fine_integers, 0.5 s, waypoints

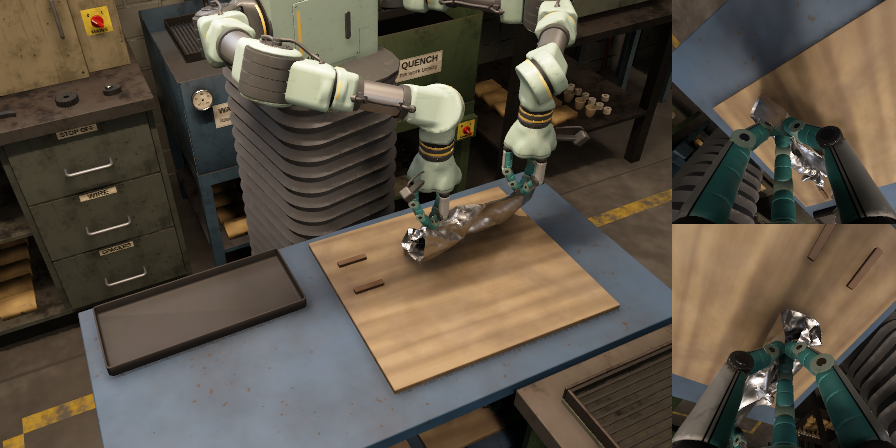R 539 -59 123, 0 0 -100, -98 19 0, 0, tips 0 -7 148, 5 5 150, -4 4 147. L 567 150 126, 0 1 -100, 98 -19 0, 0, tips 0 8 148, 4 -5 148, -5 -4 149. Camera 1253 -711 921, -65 40 -64, 55 83 -4
53896,-5927,12342,-20019,24179,30,0,0,-726,14848,482,480,14956,-446,429,14664,56707,14991,12565,-24165,-19995,-82,0,0,750,14764,379,-498,14798,-488,-443,14864

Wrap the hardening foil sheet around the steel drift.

52123,-6428,13142,-20020,24181,31,4506,0,2357,12734,-3108,-1763,11404,2715,-1571,11663,55595,15490,12965,-24174,-20129,21,4333,0,-2179,12758,-2874,1683,11594,2949,1704,11583
